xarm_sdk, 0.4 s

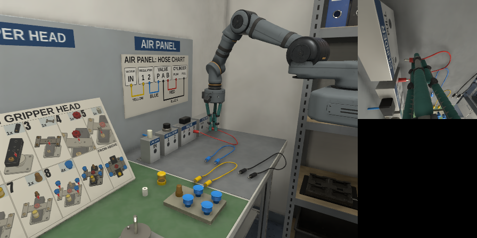R 619 -18 52, 0 0 -100, -56 -83 0, 17. Base. Camera -39 896 394, 68 -69 -26, -71 -70 0
arm.set_servo_cartesian([619.3, -18.2, 51.8, 180.0, -0.1, -33.8])
arm.set_gripper_position(113)
base.move(0.0, 0.0, 0.0)

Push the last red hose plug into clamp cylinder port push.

arm.set_servo_cartesian([643.1, -14.4, 52.3, 180.0, -0.1, -31.8])
arm.set_gripper_position(2)
